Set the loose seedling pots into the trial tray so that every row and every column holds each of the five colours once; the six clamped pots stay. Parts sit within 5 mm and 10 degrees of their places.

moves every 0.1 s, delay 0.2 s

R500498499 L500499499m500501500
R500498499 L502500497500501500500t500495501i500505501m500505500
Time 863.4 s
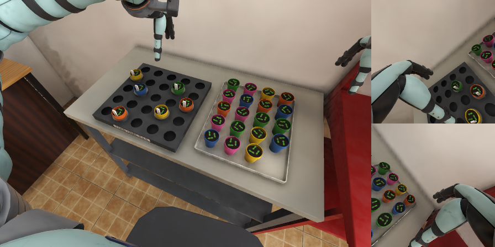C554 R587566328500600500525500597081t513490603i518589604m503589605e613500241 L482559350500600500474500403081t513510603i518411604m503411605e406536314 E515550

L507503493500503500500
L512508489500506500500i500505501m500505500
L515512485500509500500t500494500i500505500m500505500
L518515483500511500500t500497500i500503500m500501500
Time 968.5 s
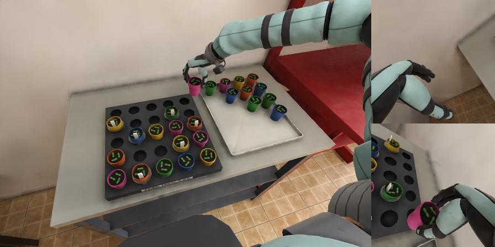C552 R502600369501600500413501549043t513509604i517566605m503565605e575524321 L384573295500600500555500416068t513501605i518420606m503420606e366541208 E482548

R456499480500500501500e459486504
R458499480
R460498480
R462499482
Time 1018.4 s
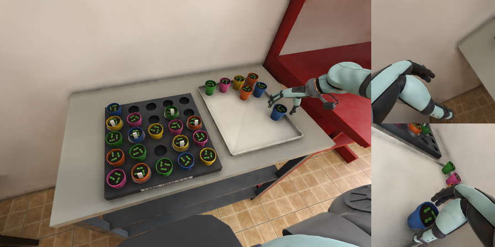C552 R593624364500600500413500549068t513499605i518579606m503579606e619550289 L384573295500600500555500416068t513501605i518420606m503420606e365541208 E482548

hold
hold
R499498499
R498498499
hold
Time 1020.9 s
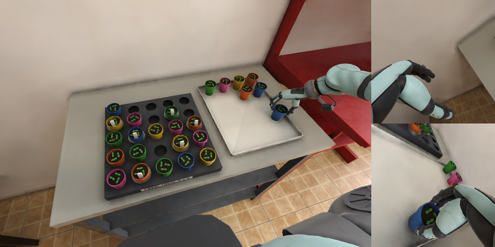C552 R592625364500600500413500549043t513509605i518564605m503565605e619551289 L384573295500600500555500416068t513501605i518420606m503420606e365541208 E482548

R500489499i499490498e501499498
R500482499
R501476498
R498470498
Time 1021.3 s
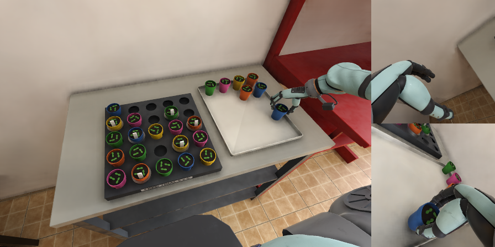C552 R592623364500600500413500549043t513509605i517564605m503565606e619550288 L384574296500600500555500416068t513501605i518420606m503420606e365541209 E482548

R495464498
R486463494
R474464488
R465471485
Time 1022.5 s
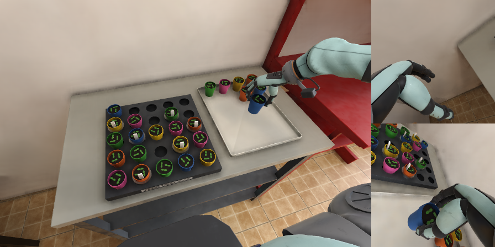C552 R552600349501600500413500549043t513509605i517564605m503565606e619537287 L384574296500600500555500416068t513501605i518420606m503420606e365542209 E482548

R453499480
R452498480
R452498480
R452498479
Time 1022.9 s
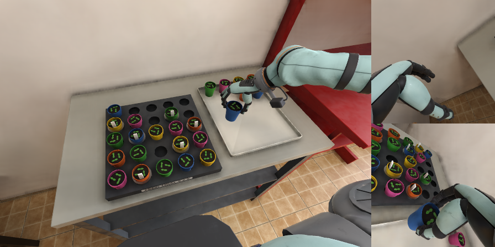C552 R531600341500600500413500549043t513509604i517564605m503565606e614546296 L384574296500600500555500416068t513501605i518420606m503420606e365542209 E482548

R453500480
R454500482
R456498482
R458497482
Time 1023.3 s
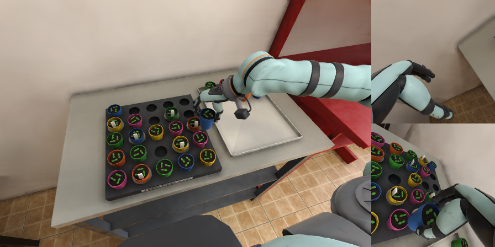C552 R510600332500600500413500549043t513509604i517564605m503565606e601556310 L384574296500600500555500416068t513501605i518420606m503420606e365542209 E482548

R461498483
R465502485
R468506486
R473511488
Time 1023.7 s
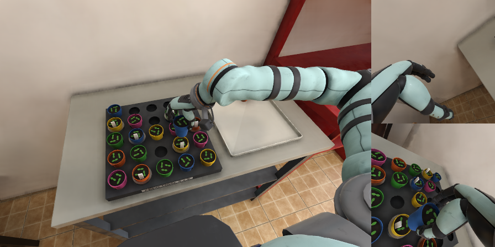C552 R491600325500600500413500549043t513509604i517564605m503565606e584562320 L384574296500600500555500416068t513501605i518420606m503420606e365541209 E482548

R479518490
R486522493
R492522495
R497521497
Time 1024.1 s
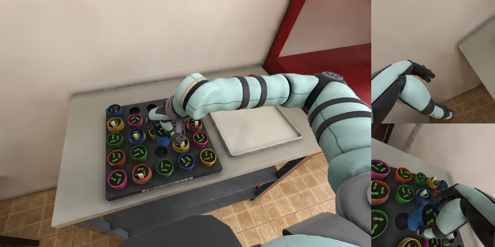C552 R480608320500600500413500549043t513509604i517564605m503565606e573569322 L384574296500600500555500416068t513501605i518420606m503420606e366541209 E482548

R500520498
R501518500
R501516500
R501514499
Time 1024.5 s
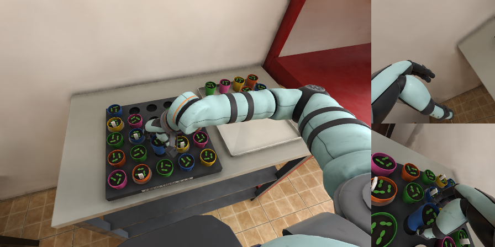C552 R478617319500600500413500549043t513509604i517564605m503565606e572576320 L384574296500600500555500416068t513501605i518420606m503420606e365541209 E482548

R502511499
R502508499
R501505500
R501503500
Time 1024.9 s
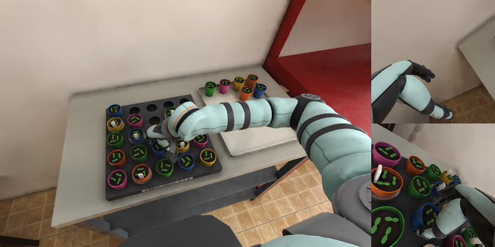C552 R478624319500600500413500549043t513509604i517564605m503565606e573580318 L384574296500600500555500416068t513501605i518420606m503420606e365541209 E482548

hold
hold
hold
hold
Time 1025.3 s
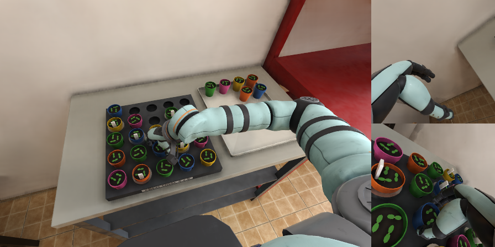C552 R478625320500600500413500549043t513509604i517564605m503565606e573581318 L384574296500600500555500416068t513501605i518420606m503420606e365541209 E482548

R502499500
hold
R502499500
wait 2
R501500499t499513499i500493500m500493498
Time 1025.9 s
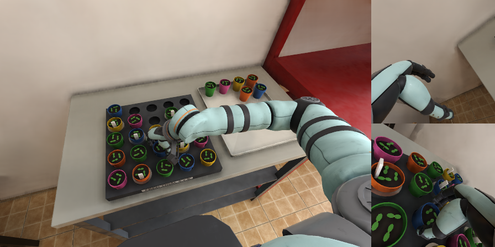C552 R479625320500600500413500549043t513509604i517564605m503565606e573580318 L384574296500600500555500416068t513501605i518420606m503420606e365542209 E482548

Rt500505500i500498500m500498500
Rt500499500i500501500m500501500
Rt500499500m500502500
Rt500499500i500502500m500502500
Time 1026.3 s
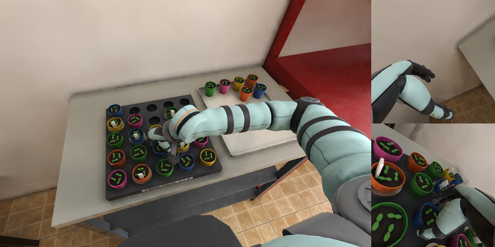C552 R479626320500600500413500549046t513507605i518565605m503566606e573581318 L384574296500600500555500416068t513501605i518420606m503420606e365542209 E482548

Rt500498500i500502500m500502500
Rt500495500i500507500m500507500
Rt500490500i500512500m500512500
R501498499t500493500i500511500m500511500
Ri500507500
hold
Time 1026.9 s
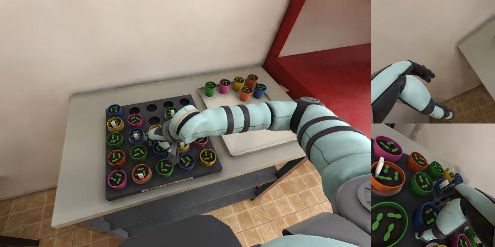C552 R479626320500600500413500549063t513500605i518575605m503575606e573581318 L384574296500600500555500416068t513501605i518420606m503420606e365541209 E482548

Rt500501500
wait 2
R501492500
R501485500
R501480499
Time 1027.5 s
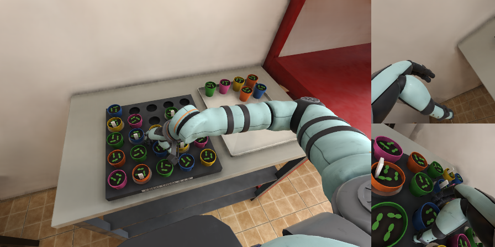C552 R479625320500600500413500549068t513499605i518579605m503580606e573580318 L384574296500600500555500416068t513501605i518420606m503420606e365541209 E482548

R502475499
R506471503
R511469508
R521473516
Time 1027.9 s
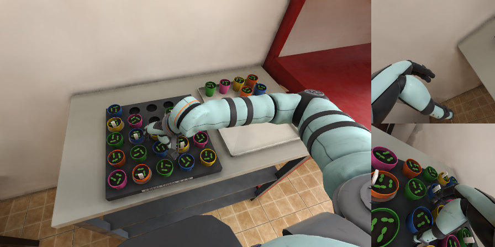C552 R479616320500600500413500549068t513499605i518579605m503580606e574573321 L384574296500600500555500416068t513501605i518420606m503420606e365541209 E482548

R529481524
R535489528
R537495528
R538497529
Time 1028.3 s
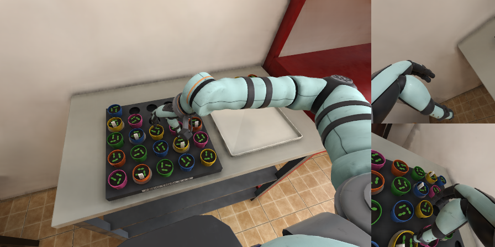C552 R489606329500600500413500549068t513499605i518579605m503580606e586564319 L384574296500600500555500416068t513501605i518420606m503420606e366541209 E482548

R538498530
R539498530
R538498529
R538499530
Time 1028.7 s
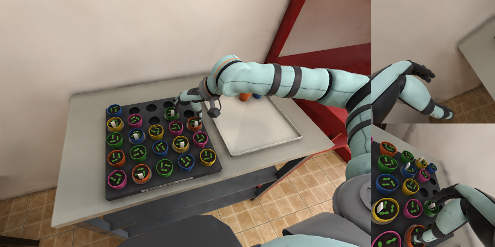C552 R505605343500600500413500549068t513499605i518579605m503580606e599558311 L384574296500600500555500416068t513501605i518420606m503420606e365541209 E482548

R538500530
R538500530
R538499529
R539499529
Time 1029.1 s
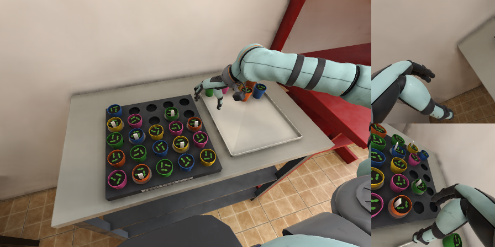C552 R522605356500600500413500549068t513499605i518579605m503580606e605555306 L384574296500600500555500416068t513501605i518420606m503420606e365542209 E482548

R539497530
R538498530
R537499529
R535499528
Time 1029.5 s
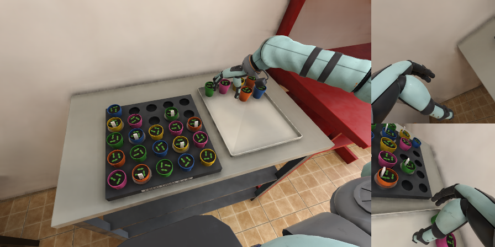C552 R539605370499600500413500549068t513499605i518579605m503580606e607555305 L384574296500600500555500416068t513501605i518420606m503420606e365541209 E482548

R533499527
R530503525
R526506523
R522512519
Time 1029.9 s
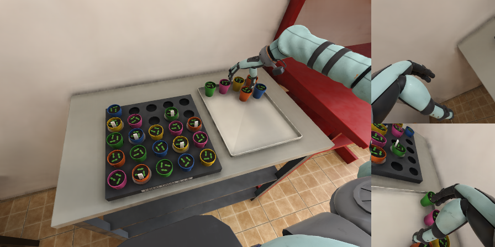C552 R555606383499600500413499548068t513499605i518579605m503580606e603559308 L384574296500600500555500416068t513501605i518420606m503420606e365541209 E482548

R519517515
R513520510
R507522505
R503521501
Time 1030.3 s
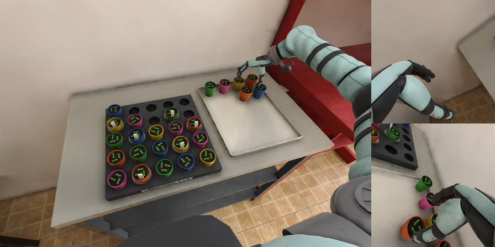C552 R564612392499600500413499549068t513499605i518579605m503580606e597564312 L384574296500600500555500416068t513501605i518420606m503420606e365541209 E482548

R501518499
R500515499
R500512499
R500509499
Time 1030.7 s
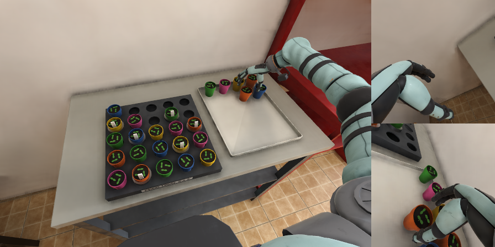C552 R566622393500600500413500549068t513499605i518579605m503580606e594568312 L384574296500600500555500416068t513501605i518420606m503420606e365541208 E482548

R499506500
R500502500
R500499499
hold
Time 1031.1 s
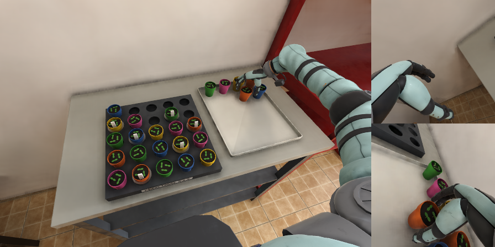C552 R566626393500600500413500549068t513499605i518579605m503580606e593570313 L384574296500600500555500416068t513501605i518420606m503420606e365541209 E482548

hold
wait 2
R499498498
hold
hold
